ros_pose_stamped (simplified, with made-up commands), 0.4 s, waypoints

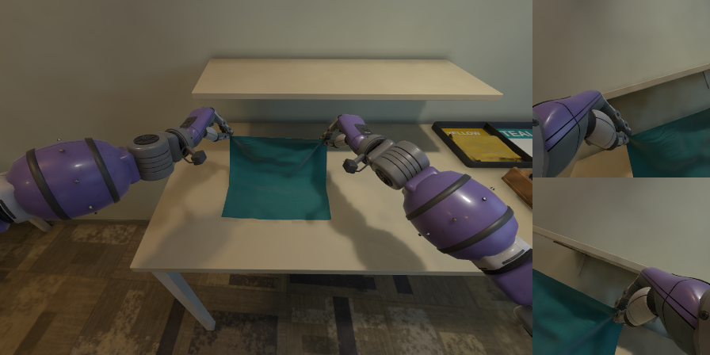R 662 -162 941, 57 33 -75, 79 3 61, 0, tips 15 40 125, 24 49 125, 8 49 127, -10 43 56. L 666 107 957, 53 -44 -72, -79 5 -61, 0, tips 15 -42 124, 25 -50 126, 6 -48 125, -10 -43 55. Base. Head 0 46. Camera 174 0 1294, 70 0 -72, 0 -100 0
right_pose: {position: {x: 0.6616, y: -0.1618, z: 0.9407}, orientation: {x: 0.612, y: 0.708, z: 0.334, w: 0.113}}
right_gripper: {position: 0.0000}
right_thumb: {thumb_x: 0.0152, thumb_y: 0.0401, thumb_z: 0.1254}
right_index: {index_x: 0.0241, index_y: 0.0491, index_z: 0.1254}
right_middle: {middle_x: 0.0077, middle_y: 0.0494, middle_z: 0.1268}
right_ring: {ring_x: -0.0101, ring_y: 0.0431, ring_z: 0.0559}
left_pose: {position: {x: 0.6659, y: 0.1075, z: 0.9574}, orientation: {x: -0.584, y: 0.721, z: -0.366, w: 0.074}}
left_gripper: {position: 0.0000}
left_thumb: {thumb_x: 0.0147, thumb_y: -0.0421, thumb_z: 0.1244}
left_index: {index_x: 0.0253, index_y: -0.0496, index_z: 0.1255}
left_middle: {middle_x: 0.0060, middle_y: -0.0478, middle_z: 0.1252}
left_ring: {ring_x: -0.0100, ring_y: -0.0431, ring_z: 0.0554}
base: {forward: 0.0000, left: 0.0000, turn_left: 0.000}
head: {pan: 0.001, tilt: 0.799}

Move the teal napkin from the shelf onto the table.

right_pose: {position: {x: 0.6776, y: -0.1618, z: 0.9267}, orientation: {x: 0.610, y: 0.705, z: 0.341, w: 0.122}}
right_thumb: {thumb_x: 0.0161, thumb_y: 0.0555, thumb_z: 0.1201}
right_index: {index_x: 0.0218, index_y: 0.0437, index_z: 0.1234}
right_middle: {middle_x: 0.0058, middle_y: 0.0410, middle_z: 0.1222}
right_ring: {ring_x: -0.0101, ring_y: 0.0432, ring_z: 0.0559}
left_pose: {position: {x: 0.6819, y: 0.1075, z: 0.9434}, orientation: {x: -0.581, y: 0.719, z: -0.372, w: 0.083}}
left_thumb: {thumb_x: 0.0166, thumb_y: -0.0551, thumb_z: 0.1197}
left_index: {index_x: 0.0221, index_y: -0.0427, index_z: 0.1229}
left_middle: {middle_x: 0.0054, middle_y: -0.0422, middle_z: 0.1222}
left_ring: {ring_x: -0.0100, ring_y: -0.0414, ring_z: 0.0570}
base: {forward: 0.0003, left: -0.0002, turn_left: 0.000}
